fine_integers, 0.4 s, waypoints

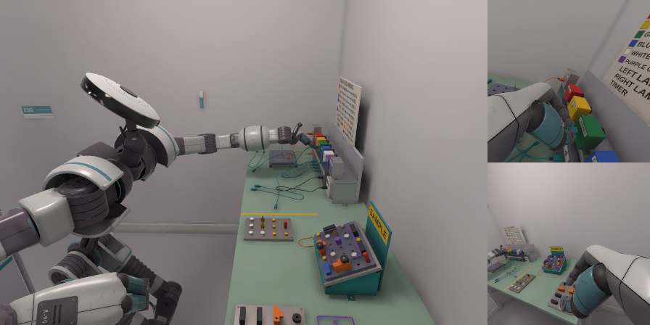R 397 -534 407, -6 70 -71, 97 21 13, 13, tips 22 34 153, 23 81 155, 8 54 93. L 812 846 170, 82 12 -56, 16 -99 1, 0, tips 20 -44 153, 25 -71 154, 9 -56 78. Base. Camera 653 -847 786, -15 91 -40, 99 14 -4
39693,-53410,40705,-15238,-19950,-7704,1297,2162,3448,15329,2329,8136,15466,846,5433,9287,81157,84573,17023,-27126,-2168,-14313,0,2031,-4414,15283,2479,-7097,15415,869,-5584,7834,0,0,0

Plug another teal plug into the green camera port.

39716,-53395,40693,-15238,-19948,-7701,1315,2171,3438,15330,2321,8149,15465,843,5439,9283,81724,84641,16690,-27129,-2161,-14308,0,2431,-6514,14583,2779,-5197,14715,866,-5587,7824,2,-1,0
